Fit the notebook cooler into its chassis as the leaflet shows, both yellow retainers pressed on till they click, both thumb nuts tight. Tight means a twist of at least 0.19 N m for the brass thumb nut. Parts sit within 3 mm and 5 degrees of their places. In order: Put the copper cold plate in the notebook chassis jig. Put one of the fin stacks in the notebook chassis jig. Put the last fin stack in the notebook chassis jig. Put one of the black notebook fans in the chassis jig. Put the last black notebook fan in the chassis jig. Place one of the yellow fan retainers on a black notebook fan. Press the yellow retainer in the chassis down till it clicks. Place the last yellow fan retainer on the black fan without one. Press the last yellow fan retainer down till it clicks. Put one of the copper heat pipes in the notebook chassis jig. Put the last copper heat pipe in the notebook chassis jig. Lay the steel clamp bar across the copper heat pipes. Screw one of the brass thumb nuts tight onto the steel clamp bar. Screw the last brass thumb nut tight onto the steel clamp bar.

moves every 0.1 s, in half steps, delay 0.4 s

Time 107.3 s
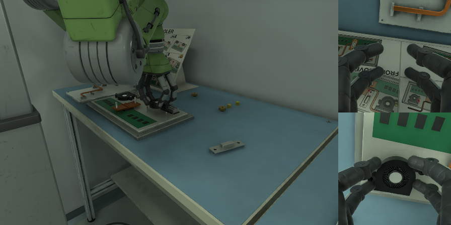C523 R490556410503600500419502559033t518476644i518525645m482533646r482464647e477509335 L468542510500600500426500567029t518523646i518478647m482477646r482523646e429507449

hold
R498506499
R497512497
R497518497
R499522497
R499522497
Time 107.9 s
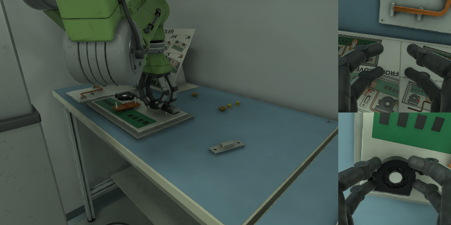C523 R490556410502600501419501559033t518476644i518525645m482533646r482464647e476509335 L468542510500600500426500567029t518523646i518478647m482477646r482523646e429507449

R499518497
R500512500
R498506499
R499502497
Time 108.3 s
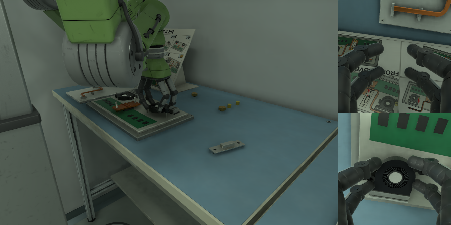C523 R489560410502600501419501559032t518476644i518524645m482533646r482464647e476510334 L468542510500600500426500567029t518523646i518478647m482477646r482523646e429507449

hold
hold
Ri500497499m500493499r500509498
Rt500499500i500499500m500499500r500500501
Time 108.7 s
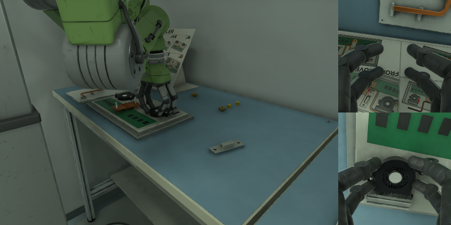C523 R489563410501600500419501559032t518476644i518524645m482532646r482464647e476511334 L468542510500600500426500567029t518523646i518478647m482477646r482523646e429507449

Ri500501500m500501500r500499500
Rt500498500i500502500m500502500r500499500
Rt500498500i500503500m500502500r500499500
Rt500497500i500503500m500503500r500498500
Rt500489501i500512501m500508500r500492500
Rt500488502i500512502
Rt500490502i500510501m500504501r500496500
Rt500495501i500505500r500501499
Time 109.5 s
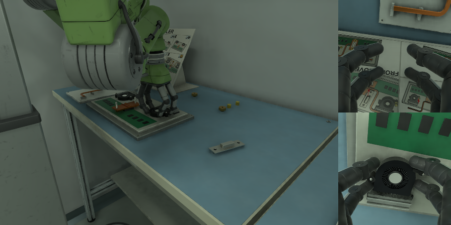C523 R489563410502600501419501559037t518474644i518527645m482535646r482461647e476511334 L468542510500600500426500567029t518523646i518478647m482477646r482523646e429507449

Rm500499500r500504499
Rt500498500m500499500r500504500
R500496500i500501500
R500488500
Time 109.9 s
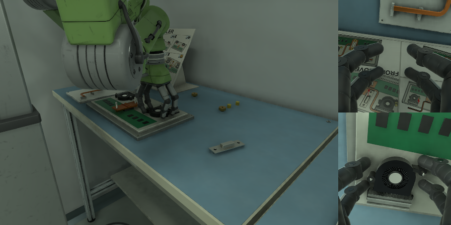C523 R489563410502600501419501559061t518462646i518538647m482542646r482455647e476511334 L468542510500600500426500567029t518523646i518478647m482477646r482523646e429507449

R501478498r500501500
R503466499501498498500
R517464507500492500500t500506500i500494500m500494500r500505500
R539470517498486499500t500511500i500489500m500489500r500511500
R560480528498478499500t500512500i500488500m500488500r500512500
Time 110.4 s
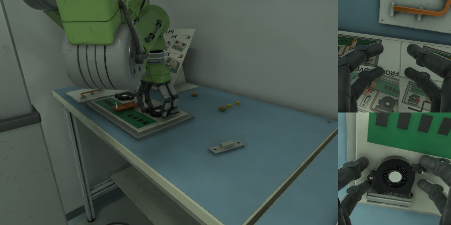C523 R490562410501600501419501559064t518460646i518540646m482541647r482459647e476511334 L468542510500600500426500567029t518523646i518478647m482477646r482523646e429507449

R575488537500472500500t500512500i500488500m500488500r500512500
R583492540500470500500t500505500i500496500m500495500r500505500
R585494539500468500500t500504499i500494499m500493498r500507498
R587496540501468498500t500502500i500499500m500498500r500502500
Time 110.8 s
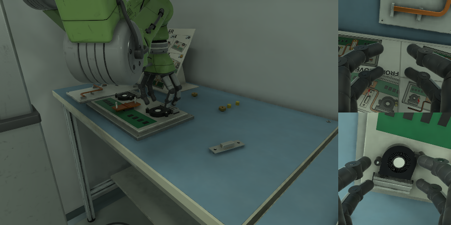C523 R494555412502600501416501554055t518465646i518536646m482536647r482463647e476509338 L468542510500600500426500567029t518523646i518478647m482477646r482523646e429507449

R585498539501468498500t500504500i500496500m500495500r500505500
R585498539501468498500i500497501
R586496542501468498500t500503499i500495499m500495499r500505499
R586498542501468498500t500501500i500499500m500499500r500502500
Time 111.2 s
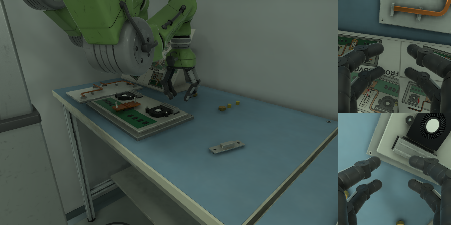C523 R511553420500600500406500535035t518475646i518526646m482526646r482474647e479508352 L468542510500600500426500567029t518523646i518478647m482477646r482523646e429507449

R586500542501468498500t500502500i500496499m500496499r500504499
R582502538501470498500t500506499i500491498m500491498r500509498
R574502534501472498500t500501500i500498500m500498500r500502500
R560508528501478498500t500498501i500502501m500503501r500497501
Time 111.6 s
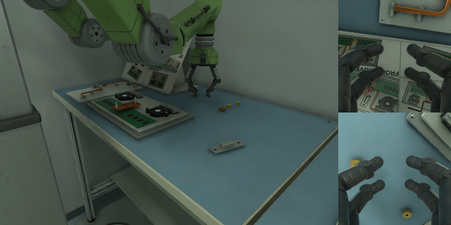C523 R529553429500600500401500512027t518479646i518522646m482521646r482478646e488506365 L468542510500600500426500567029t518523646i518478647m482477646r482523646e429507449

R541516520501484498500i500505502
R523520512501490498500
R507518503
R500512500
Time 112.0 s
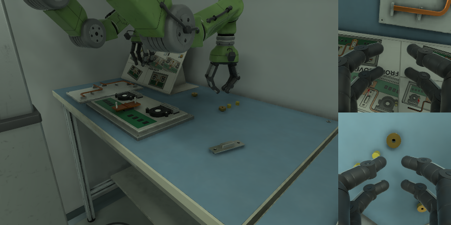C523 R547554438499600500401499489017t518483645i518516645m482515645r482485645e500501378 L468542510500600500426500567029t518523646i518478647m482477646r482523646e429507449

hold
R498500499
hold
hold
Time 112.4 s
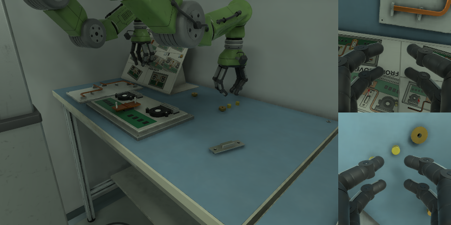C523 R554558441499600499402499481025t518479647i518520647m482520646r482480646e505500382 L468542510500600500426500567029t518523646i518478647m482477646r482523646e429507449

R499504497
R498512495
R498524495
R496532494
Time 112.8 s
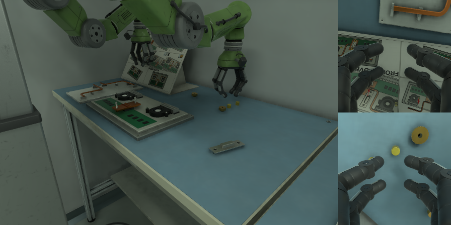C523 R554558441500600500402500481025t518479647i518520647m482521646r482479646e504501382 L468542510500600500426500567029t518523646i518478647m482477646r482523646e429507449

R497532497
R499528497
R500518500
R499512497
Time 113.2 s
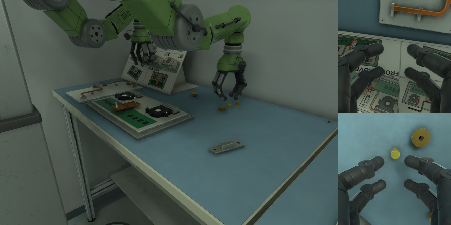C523 R553562441500600500402500481025t518479647i518521647m482521646r482479646e504502381 L468542510500600500426500567029t518523646i518478647m482477646r482523646e429507449

hold
hold
hold
Rt500505500i500495500m500496500r500505500
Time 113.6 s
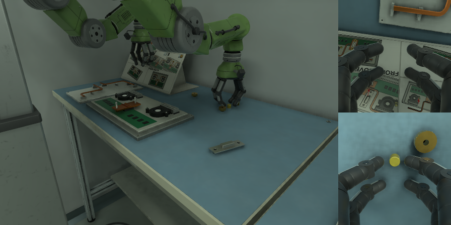C523 R553568441500600500402500481025t518479647i518521647m482521646r482479646e504503381 L468542510500600500426500567029t518523646i518478647m482477646r482523646e429507449

hold
Rt500506500i500495500m500496500
Rt500505500i500495500m500496500r500505500
Rt500505500i500495500m500496500r500505500
Rt500505500i500495500m500496500r500505500
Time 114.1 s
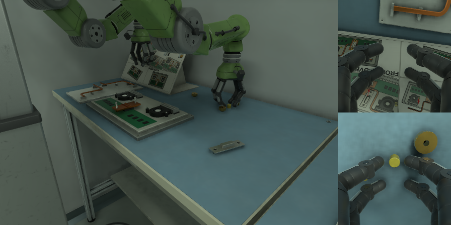C523 R553568440500600500402500481024t518480647i518520647m482520646r482480647e504503381 L468542510500600500426500567029t518523646i518478647m482477646r482523646e429507449

R499496497t500500499i500499499m500496500r500505500
R499492497t500500499i500500499m500496500r500505500
R501480498m500496500r500505500
R500466500m500495500r500505500
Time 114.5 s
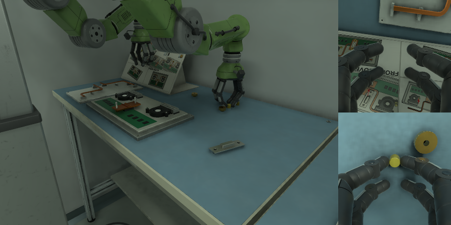C523 R553568440500600500402500481012t518487647i518515647m482515646r482486647e504503381 L468542510500600500426500567029t518523646i518478647m482477646r482523646e429507449

R498456499m500495500r500504500
R497448497m500495500
R499454497500500500500t500502499i500497499m500498499r500503499
R501466498t500505498i500492497m500494496r500508496
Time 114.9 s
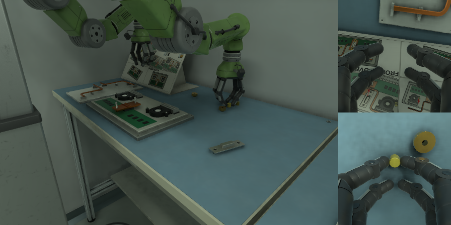C523 R553566440500600500402500481013t518487647i518515647m482511646r482492647e504503381 L468542510500600500426500567029t518523646i518478647m482477646r482523646e429507449

R499482497t500508497i500487495m500489494r500513493
R499492497t500509497i500487495m500488494r500513493
hold
hold
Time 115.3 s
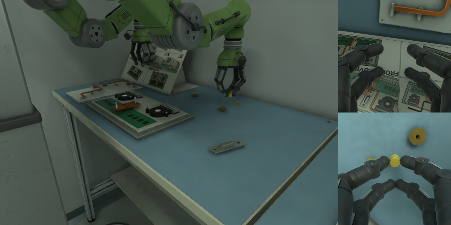C523 R553556440500600500402501481012t518487646i518515647m482507647r482494647e504501381 L468542510500600500426500567029t518523646i518478647m482477646r482523646e429507449

R489498495500498500500
R475498491500494500500
R454498485500490500500
R437496479500488500500
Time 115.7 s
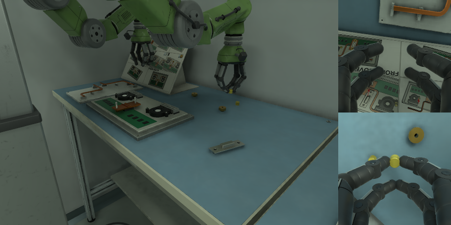C523 R553554440500600500402500481009t518488646i518513646m482507646r482496646e504500381 L468542510500600500426500567029t518523646i518478647m482477646r482523646e429507449

R418496473500484500500
R406496470500480500500
R402496469500480500500
R402496470499480502500e452500449 Le501502503
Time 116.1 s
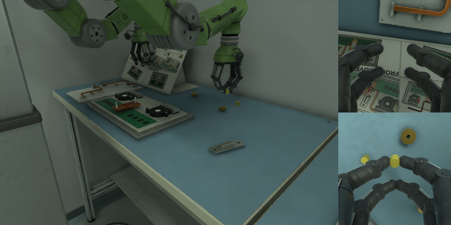C523 R548554439500600500403500477009t518488646i518513646m482507646r482496646e500501378 L468543510500600500426500567029t518523646i518478647m482477646r482523646e429507449

R402496470499480502500
R402498469499480502500
R402498469499482502500
R402498469499480502500
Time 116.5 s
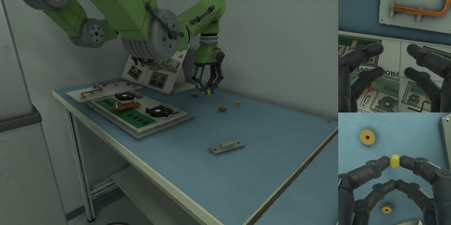C523 R529553433501600501406501465009t518488646i518513646m482507646r482496646e489505368 L468542510500600500426500567029t518523646i518478647m482477646r482523646e429507449

R402498469499480502500
R403500471499480502500
R412502473499482502500
R422504475499484502500
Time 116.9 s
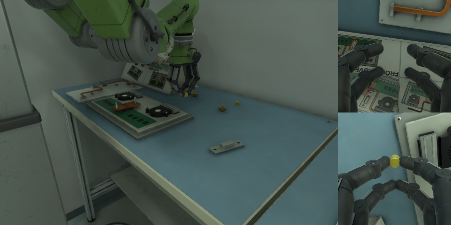C523 R511552428501600501412501453009t518488646i518513646m482507646r482496646e481505356 L468543510500600500426500567029t518523646i518478647m482477646r482523646e429507449

R439510480499488502500
R456516485499492502500
R475518493
R490516498
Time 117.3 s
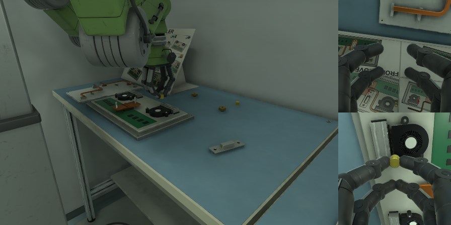C523 R489552421501600501420501440009t518488646i518513646m482507646r482496646e478505345 L468542510500600500426500567029t518523646i518478647m482477646r482523646e429507449

R498510499
hold
hold
R499498497
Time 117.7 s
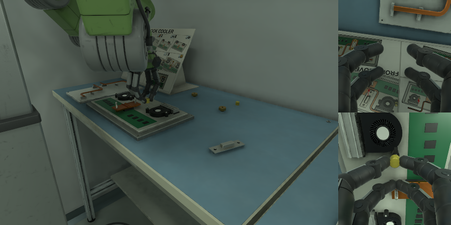C523 R479555418501600500424501435009t518488646i518513646m482507646r482496646e479506342 L468542510500600500426500567029t518523646i518478647m482477646r482523646e429507449

R499500497
R499504497
R499510497
R499512497
R499512497
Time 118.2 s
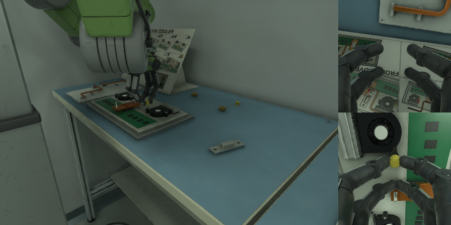C523 R479556418501600500424500435009t518488646i518513646m482507646r482496646e479506342 L468542510500600500426500567029t518523646i518478647m482477646r482523646e429507449

R498510499
R498506499
R499502497
hold
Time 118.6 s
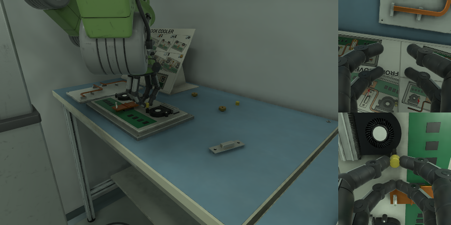C523 R479559418500600500424500435009t518488646i518513646m482507646r482496646e479507341 L468542510500600500426500567029t518523646i518478647m482477646r482523646e429507449

hold
hold
hold
R499502497t500509496i500489496
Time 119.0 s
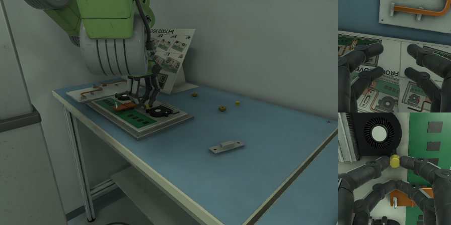C523 R478560418501600500424500435009t518488646i518513646m482507646r482496646e479507341 L468542510500600500426500567029t518523646i518478647m482477646r482523646e429507449

hold
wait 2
Rt500504498i500494498m500494497r500506497
Rt500499500i500499500m500499500r500501500
Ri500501500m500501500r500499500
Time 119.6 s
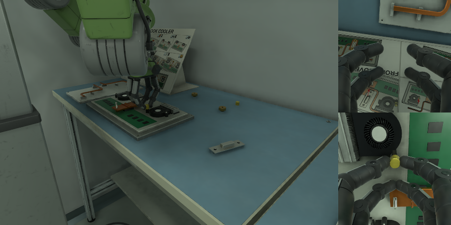C523 R478560418501600500424501435009t518489646i518513646m482507646r482496646e479507341 L468542510500600500426500567029t518523646i518478647m482477646r482523646e429507449

Rt500499500i500502500m500502500r500498500
Rt500498500i500502500m500502500
Rt500497500i500503500m500503500r500497500
Rt500493500i500506500m500509500r500489500
Rt500495500i500504500r500489500
Ri500502500r500491500
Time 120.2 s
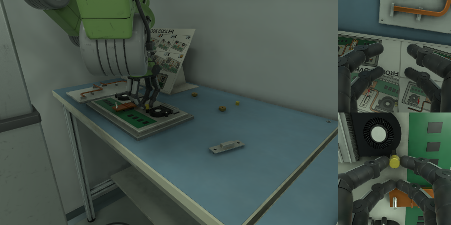C523 R478560418501600500424500435012t518486646i518515646m482509646r482494646e479507341 L468542510500600500426500567029t518523646i518478647m482477646r482523646e429507449

Rt500501500
R501494498t500501500r500497500
R501488498m500501500
R499482497
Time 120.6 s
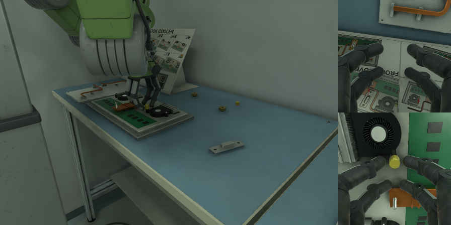C523 R478560418500600500424500435023t518481646i518519646m482515646r482486646e479507341 L468542510500600500426500567029t518523646i518478647m482477646r482523646e429507449

R499480497
R499484497
R499492497
hold
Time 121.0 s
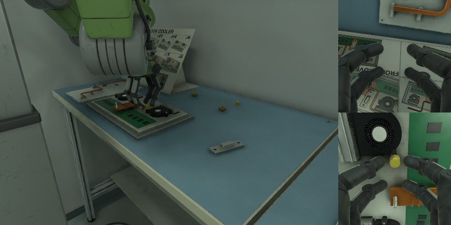C523 R479559418500600500424500435022t518481646i518519646m482518646r482481646e479507341 L468542510500600500426500567029t518523646i518478647m482477646r482523646e429507449

hold
Rt500504500i500496500m500496500r500504500
hold
Rt500504500i500496500
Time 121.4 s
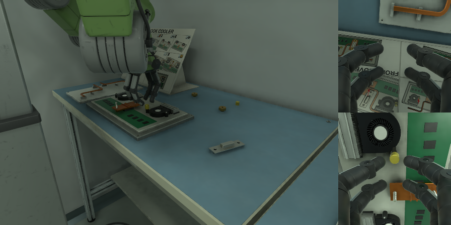C523 R478556418501600500424501435022t518481646i518519646m482519646r482481646e479506341 L468542510500600500426500567029t518523646i518478647m482477646r482523646e429507449

Rt500504500i500496500m500496500r500504500
Rt500504500i500496500m500496500r500504500
Rt500504500i500496500r500504500
Rt500504500i500496500m500496500r500504500
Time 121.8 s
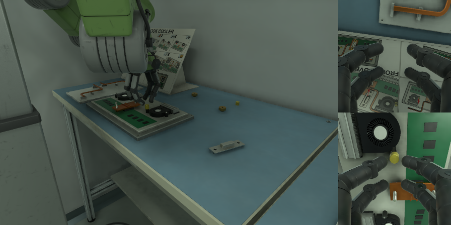C523 R478556418500600500424500435016t518484646i518516646m482516646r482484646e479506342 L468542510500600500426500567029t518523646i518478647m482477646r482523646e429507449

Rt500504500i500496500m500496500r500504500
Rt500504500i500496500m500496500r500504500
Rt500504500i500495500m500496500r500504500
Rt500504500i500495500m500496500r500504500
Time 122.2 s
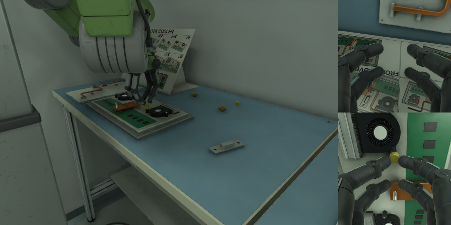C523 R478556418500600500424500435007t518489646i518512646m482512646r482488646e479506342 L468542510500600500426500567029t518523646i518478647m482477646r482523646e429507449

Rm500496500r500504500
R499502497t500503499i500495498m500496499r500504499
R499506497t500507497i500489495m500490496r500510496
R498508499t500511495i500485493m500486493r500514493
